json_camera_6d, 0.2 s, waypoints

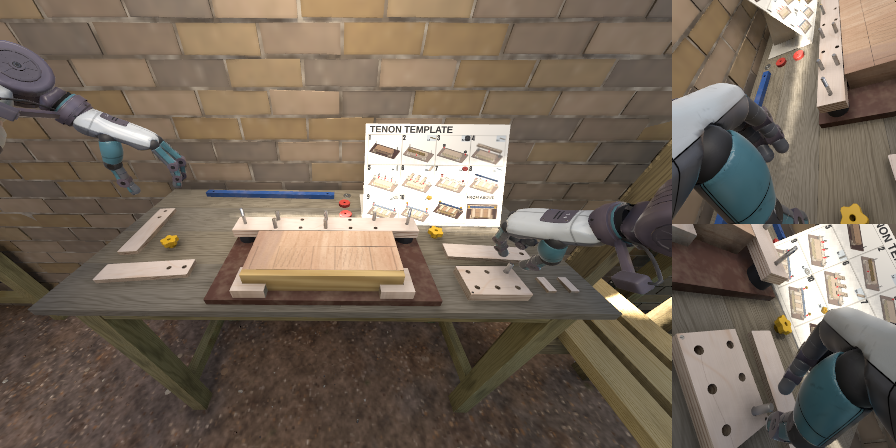R 394 71 493, 25 60 76, -57 -55 61, 11, tips 22 36 153, 23 80 155, 9 54 93. L -444 -100 551, 0 80 61, -90 26 -35, 68, tips 21 -14 153, 29 -102 155, 6 -102 155. Camera 426, 0 -80 -60
{"right": {"position": [0.394, 0.071, 0.493], "rotation": [-0.786, 0.586, -0.199, -0.566, -0.549, 0.615], "gripper": 0.011, "thumb": [0.022, 0.036, 0.153], "index": [0.023, 0.080, 0.155], "middle": [0.009, 0.054, 0.093]}, "left": {"position": [-0.444, -0.100, 0.551], "rotation": [0.441, 0.544, -0.714, -0.898, 0.264, -0.353], "gripper": 0.068, "thumb": [0.021, -0.014, 0.153], "index": [0.029, -0.102, 0.155], "middle": [0.006, -0.102, 0.155]}}

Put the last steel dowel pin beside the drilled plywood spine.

{"right": {"position": [0.395, 0.085, 0.503], "rotation": [-0.785, 0.587, -0.198, -0.565, -0.549, 0.616], "gripper": 0.010, "thumb": [0.021, 0.035, 0.153], "index": [0.023, 0.080, 0.155], "middle": [0.009, 0.054, 0.093]}, "left": {"position": [-0.444, -0.100, 0.551], "rotation": [0.440, 0.544, -0.714, -0.898, 0.264, -0.353], "gripper": 0.069, "thumb": [0.021, -0.013, 0.153], "index": [0.029, -0.102, 0.155], "middle": [0.006, -0.102, 0.155]}}
